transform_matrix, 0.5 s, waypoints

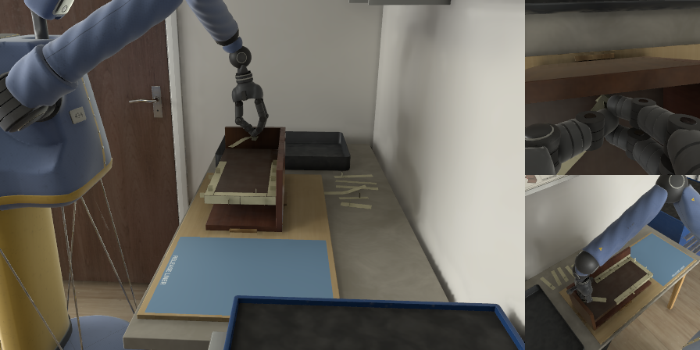R 670 231 198, 17 -1 -98, 98 -13 17, 0, tips 0 -5 174, 15 4 176, -15 3 175. Base. Camera 815 -1462 649, -6 94 -34, 100 7 0
matrix: 0.128 0.976 0.175 0.670 0.992 -0.128 -0.013 0.231 0.010 0.175 -0.985 0.198; gripper: 0.000; thumb: 0.000 -0.005 0.174; index: 0.015 0.004 0.176; middle: -0.015 0.003 0.175
base: 0.000 0.000 0.000

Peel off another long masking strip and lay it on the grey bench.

matrix: 0.127 0.977 0.173 0.650 0.992 -0.126 -0.015 0.232 0.007 0.173 -0.985 0.259; thumb: 0.000 0.014 0.164; index: 0.015 -0.010 0.169; middle: -0.015 -0.009 0.169
